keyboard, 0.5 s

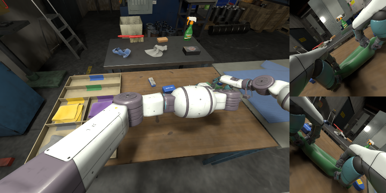R 508 572 542, -12 95 28, -52 -30 80, 6, tips 24 49 151, 30 76 154, 6 75 154. L 348 570 473, -11 96 26, 20 28 -94, 6, tips 23 -49 150, 31 -75 154, 6 -74 153. Base. Head -6 50. Camera 1407, 0 77 64, 100 0 0

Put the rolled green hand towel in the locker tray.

R> d2 r28 s5 k12 l5 x6 thumb 0 2 0 index 0 -2 0 middle 0 -2 0 L> d2 r29 w2 k11 l5 x6 thumb 0 -1 0 index 0 1 0
